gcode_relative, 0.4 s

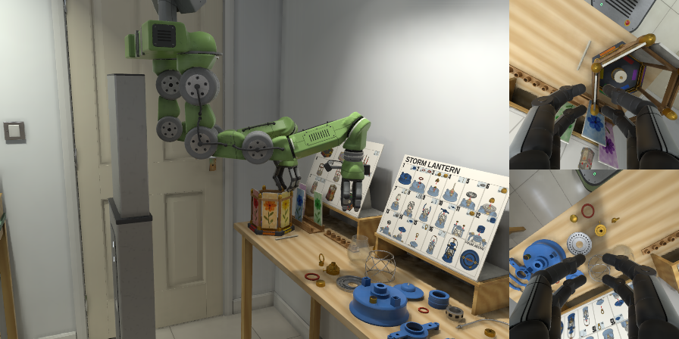R 522 -388 1051, 1 3 -100, 49 87 3, 24, tips 19 -20 146, 18 20 146, -18 20 146, -18 -20 146. L 538 76 999, 1 -5 -100, -48 87 -5, 24, tips 18 20 147, 18 -20 146, -18 -19 146, -18 19 146. Base. Camera -288 -1466 1431, 39 90 -20, 92 -40 2

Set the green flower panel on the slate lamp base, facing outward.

T1 G91 G1 X0.0 Y0.0 Z0.0 A0.0 B0.0 C0.0 S23.9
T2 G91 G1 X43.5 Y-4.6 Z13.2 A-1.8 B-1.4 C23.0 S24.2
